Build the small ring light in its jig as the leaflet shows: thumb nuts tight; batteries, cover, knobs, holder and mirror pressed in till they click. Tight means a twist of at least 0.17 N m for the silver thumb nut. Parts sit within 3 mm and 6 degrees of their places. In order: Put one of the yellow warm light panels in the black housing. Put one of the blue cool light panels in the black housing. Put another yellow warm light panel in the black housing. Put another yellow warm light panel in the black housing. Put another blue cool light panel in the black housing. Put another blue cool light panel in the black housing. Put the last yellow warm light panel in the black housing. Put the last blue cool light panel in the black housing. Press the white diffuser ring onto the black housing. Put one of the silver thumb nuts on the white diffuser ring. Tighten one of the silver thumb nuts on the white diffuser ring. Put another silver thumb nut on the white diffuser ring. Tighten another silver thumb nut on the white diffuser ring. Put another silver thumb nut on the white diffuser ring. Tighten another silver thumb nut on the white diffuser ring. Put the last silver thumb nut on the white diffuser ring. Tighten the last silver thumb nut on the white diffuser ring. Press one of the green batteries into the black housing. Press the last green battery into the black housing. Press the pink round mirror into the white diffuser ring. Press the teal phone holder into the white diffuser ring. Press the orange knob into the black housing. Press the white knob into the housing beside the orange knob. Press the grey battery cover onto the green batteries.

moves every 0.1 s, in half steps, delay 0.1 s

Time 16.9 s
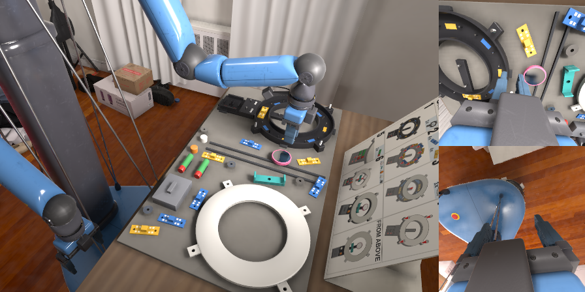C544 R406713356500600500453500412094e355598381 L555644412502600509449509414023e481599441

L537498397504508499500
L533500399504508499500
L532500404503508497500
L532502413501508499500
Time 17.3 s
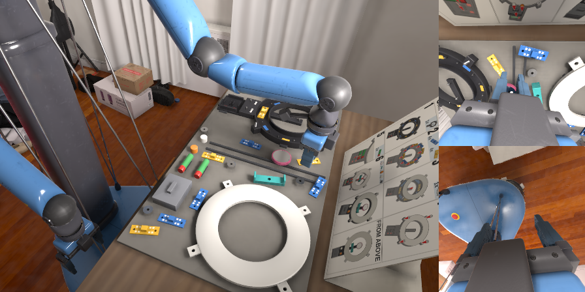C544 R406713356500600500453500412094e355598381 L563644389504599513444513418023e492588427

L525506434501506499500
L518510458501504499500
L509508480
hold
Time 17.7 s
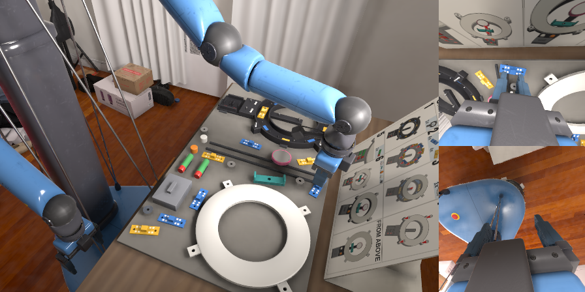C544 R406713356500600500453500412094e355598381 L568645376505599515441515420023e501574415

hold
hold
L501516504
L500530506
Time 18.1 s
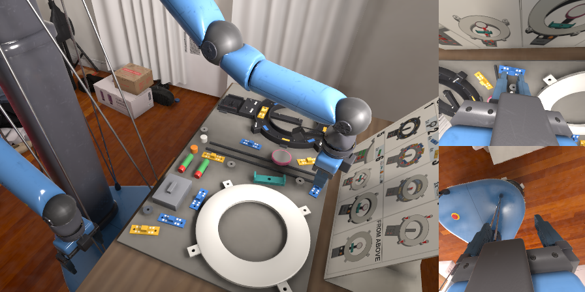C544 R406713356500600500453500412094e355598381 L568646376505599514441515420023e501573415

L501534507
L503528506
L501516504
hold
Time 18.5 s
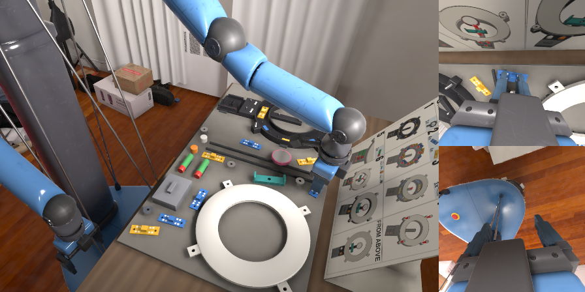C544 R406713356500600500453500412094e355598381 L568653378505599514441515420023e503571414

L500500500499500501500
L499498499499500501477
L500498500
hold
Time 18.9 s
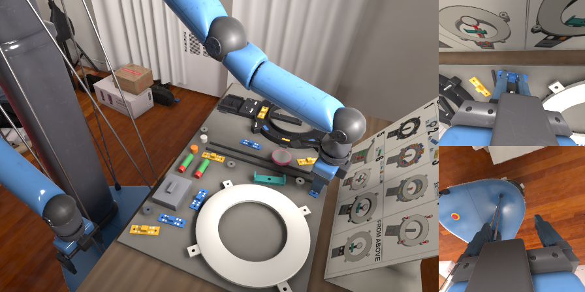C544 R406713356500600500453500412094e355598381 L568653378505599514441514420023e504571414

hold
hold
hold
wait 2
L500492500
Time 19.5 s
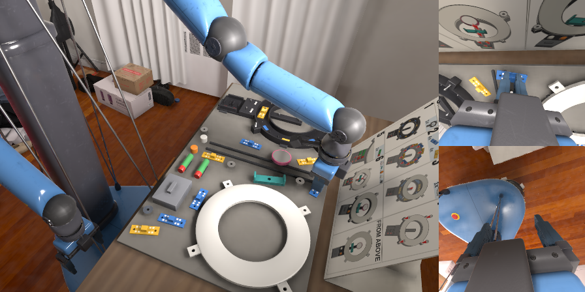C544 R406713356500600500453500412094e355598381 L568653378505599514441514420013e503571414

L499482501
L499468501500504500500
L498456507497508500500
L501456527496512501500
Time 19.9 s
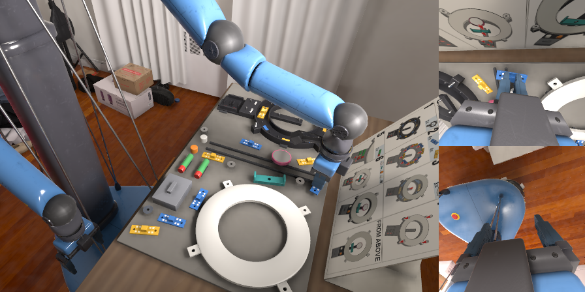C544 R406713356500600500453500412094e355598381 L568649378505599513440514421013e502574416

L505464551497518503500
L510478571496524504500
L511490586496526504500
L513496594496526504500
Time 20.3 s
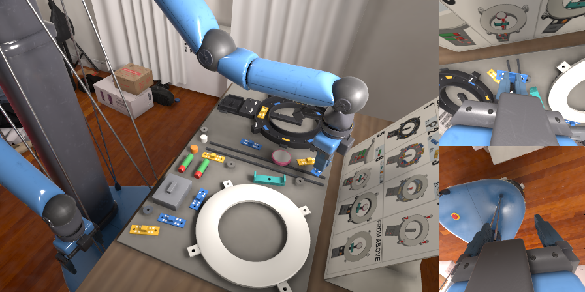C544 R406713356500600500453500412094e355598381 L569641387505599509430510429013e498582424

L513498594493526504500
L514502595494526506500
L516506594496526504500
L514514586496526504500
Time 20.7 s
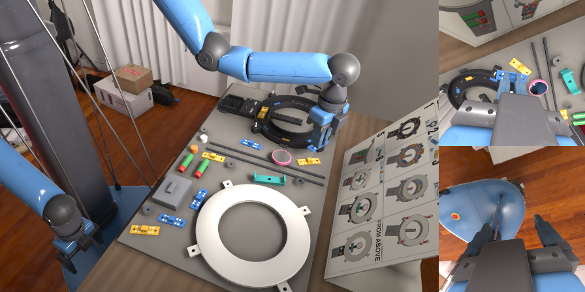C544 R406713356500600500453500412094e355598381 L572640408503600504417505445013e496589436

L512524572496524504500
L508530545497518503500
L503530520499510501500
R500500500 L501520504
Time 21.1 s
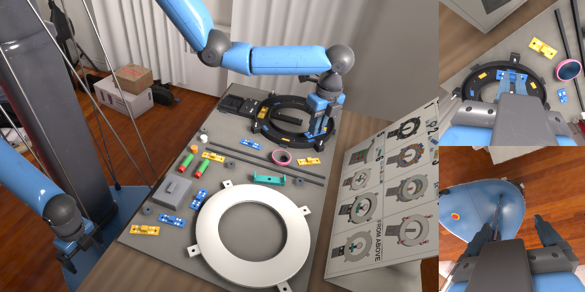C544 R406713356500600500453500412094e355598381 L575645424500600500408500460013e497590444

hold
hold
hold
L497508500
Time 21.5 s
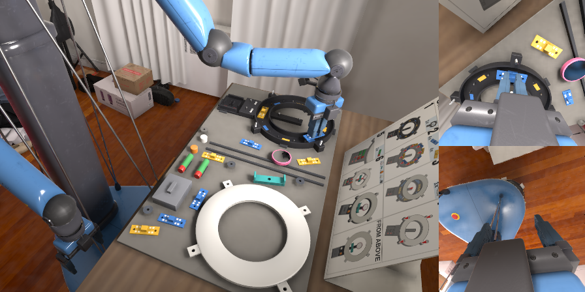C544 R406713356500600500453500412094e355598381 L575648424500600500408500461013e497590444

L497516500
L497518500
L499514499
L500514500
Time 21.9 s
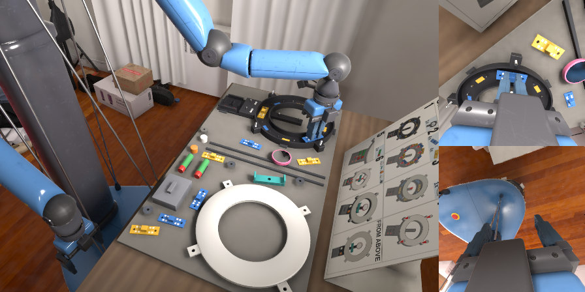C544 R406713356500600500453500412094e355598381 L575651424500600500408500461013e497590444

L500512500
L500508500
hold
hold
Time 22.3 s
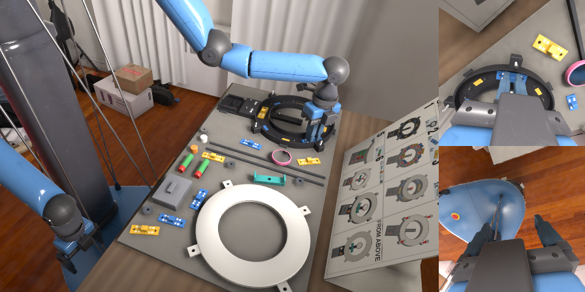C544 R406713356500600500453500412094e355598381 L574653424500600500408500461013e497590444

L500504500500500500514
L500504500500500500507
hold
hold
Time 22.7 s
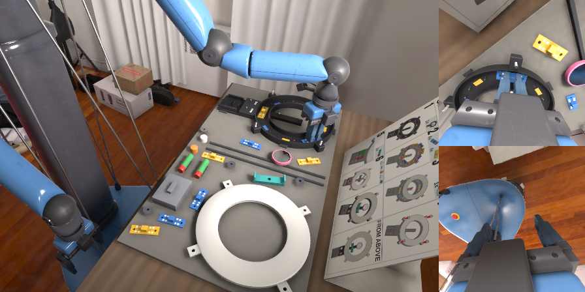C544 R406713356500600500453500412094e355598381 L574653424500600500408500461013e497590444

hold
hold
hold
hold
L500488500
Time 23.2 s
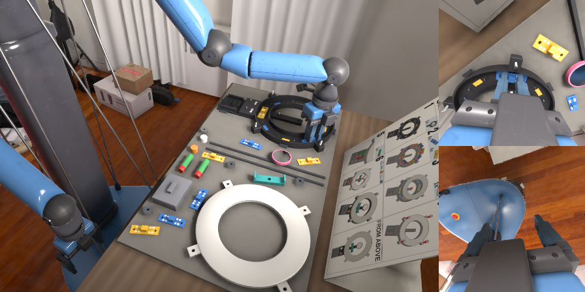C544 R406713356500600500453500412094e355598381 L574653424500600500408500461020e497590444

L500474500
L499460496500504500500
L496454484500510500503
L485462456500516500500
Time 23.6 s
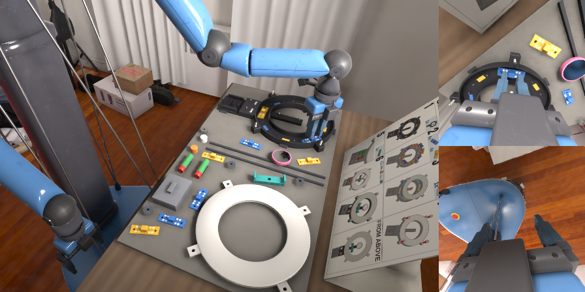C544 R406713356500600500453500412094e355598381 L574647424500600500407500463020e497590444

L476476426500522500500
L472496413501526501500
L473512418501524501500
L482526445500518500500
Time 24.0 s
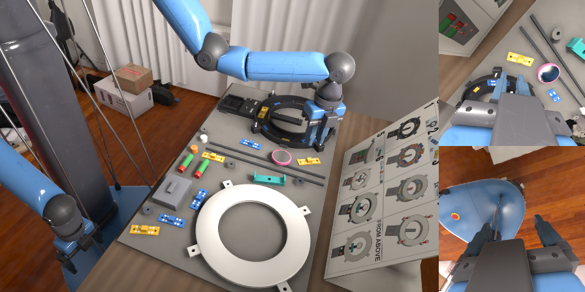C544 R406713356500600500453500412094e355598381 L569643408500600500402500480023e495590438

L493530473500512500500
L497520491
L499506499499502499500
hold
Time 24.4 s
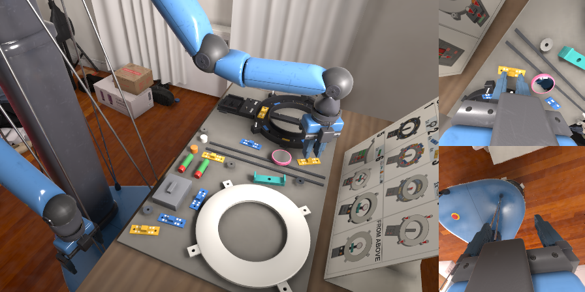C544 R406713356500600500453500412094e355598381 L567648402500600501401500487023e495589435

hold
hold
hold
L501512499
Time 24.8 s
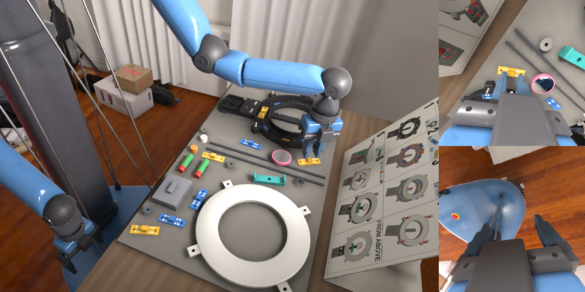C544 R406713356500600500453500412094e355598381 L567648402500600500401500487023e494590435

L501522499
L501524499
L500520500
L500512500
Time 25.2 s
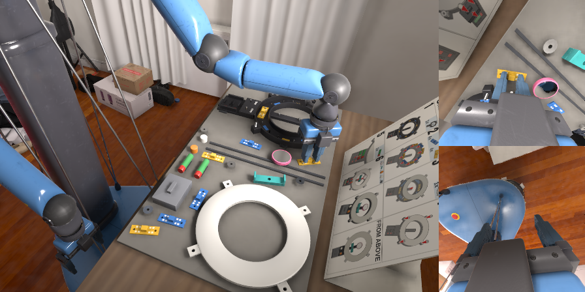C544 R406713356500600500453500412094e355598381 L568653402500600500401500487023e495589435

L499504501
hold
L500500500500500500477
L500500500
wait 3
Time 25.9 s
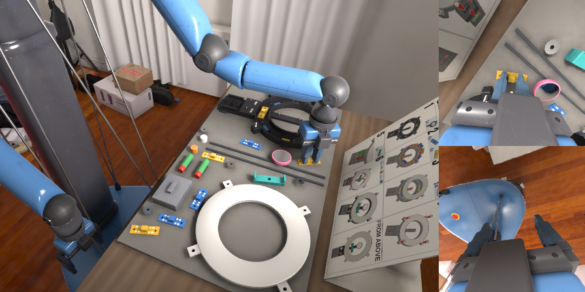C544 R406713356500600500453500412094e355598381 L568654402500600500401500487023e495589435

hold
hold
hold
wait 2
L500492500
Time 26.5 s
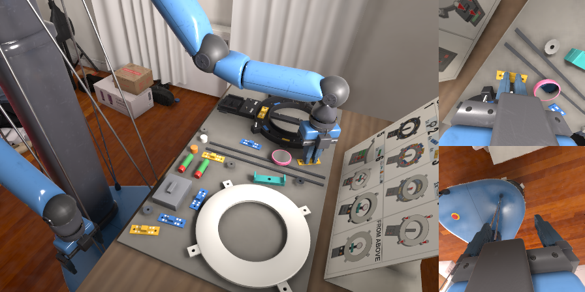C544 R406713356500600500453500412094e355598381 L568654402500600500401500487013e495589435

L500482500
L499466504500506500500
L494456508500514500500
L483458528500524503500
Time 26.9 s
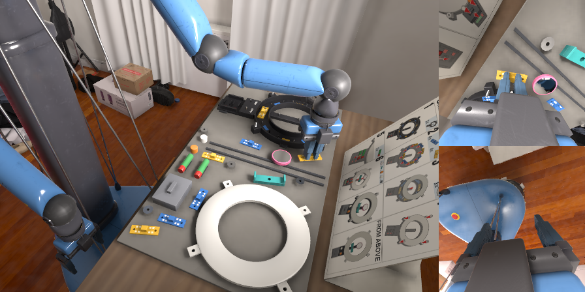C544 R406713356500600500453500412094e355598381 L567648403501600500400501491013e494590435

L470468549500532503500
L464484560500534500500
L464498566500534500500
L464506566501534501500
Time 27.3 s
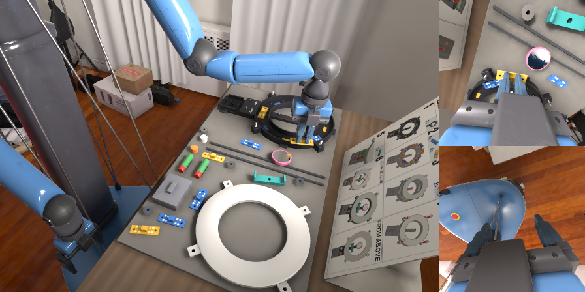C544 R406713356500600500453500412094e355598381 L562643411500600500401500511013e488595440

L467512558501532501500
L475522541500526500500
L484526524500520500500
L493516510
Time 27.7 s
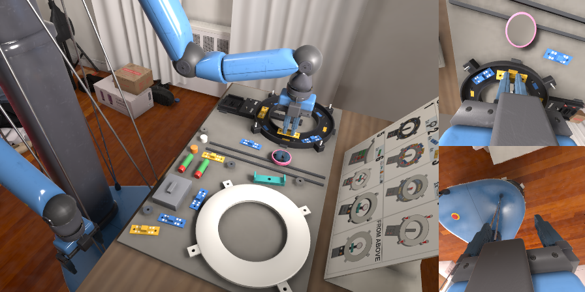C544 R406713356500600500453500412094e355598381 L555646424500600500406500534013e480600447

hold
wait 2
L500500500
L501504499
L501512499501502499500
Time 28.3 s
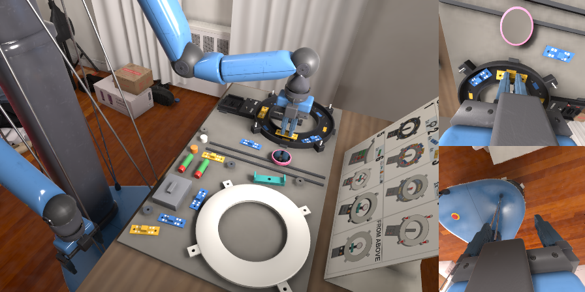C544 R406713356500600500453500412094e355598381 L554648425500600500408500538013e478601447

L500516497
L500516497
L501514499
L501514499
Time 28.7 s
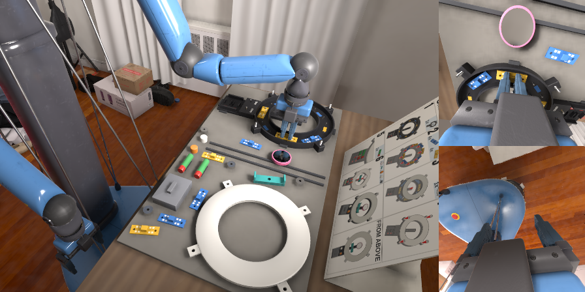C544 R406713356500600500453500412094e355598381 L554651424500600501408500539013e478601447

L501510499
L500504500
hold
hold
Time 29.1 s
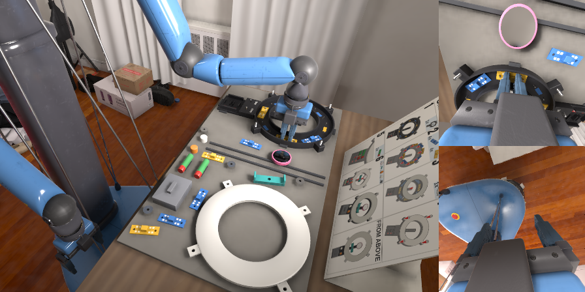C544 R406713356500600500453500412094e355598381 L554653424500600501408500539013e478601447

L500504500500500500514
L500504500500500500507
hold
hold
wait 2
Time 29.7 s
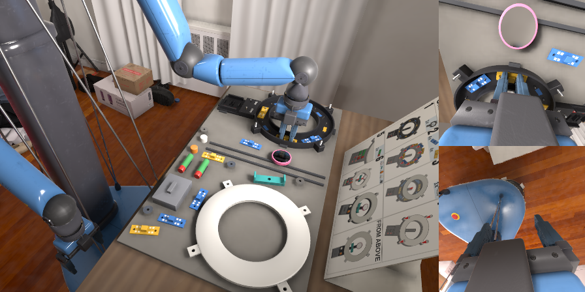C544 R406713356500600500453500412094e355598381 L554653424500600501408500539020e478601447

hold
hold
L500488500
L497476500
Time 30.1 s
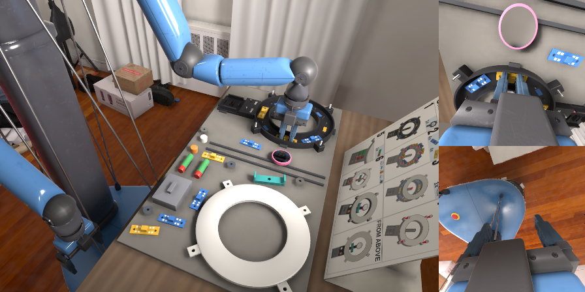C544 R406713356500600500453500412094e355598381 L554653424500600501408500539020e478601447

L489464497500498500500
L476462493500498500503
L448472484500498500500
L420486475
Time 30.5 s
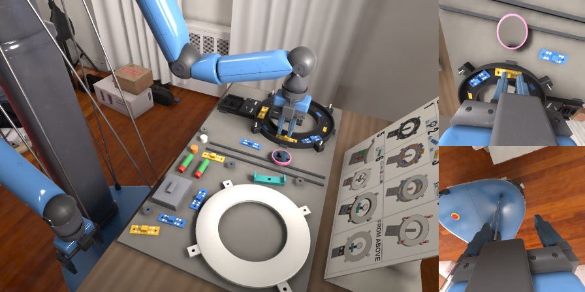C544 R406713356500600500453500412094e355598381 L551645423501600501407501538020e476602447

L407496470500498500500
L404502468500496500500
L404502468500496503500
L404500468500496503500
